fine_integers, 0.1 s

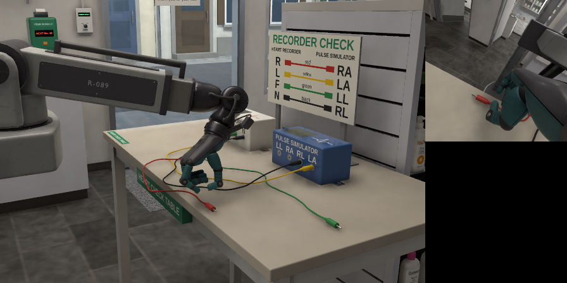R 411 -244 870, 1 -26 -96, -100 -1 0, 5, tips 17 31 104, 18 65 105, 6 36 86, -8 32 78, -18 32 70. Base. Camera -12 -1136 1270, 43 86 -27, 89 -45 0
41120,-24418,86995,20931,-20669,2839,505,1741,3056,10367,1814,6489,10468,643,3635,8650,-841,3153,7829,-1794,3232,7006,0,0,0

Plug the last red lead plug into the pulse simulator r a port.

41265,-25202,86110,21124,-20480,2752,503,1748,3062,10367,1814,6420,10452,614,3628,8631,-841,3138,7782,-1762,3252,7038,-1,0,0
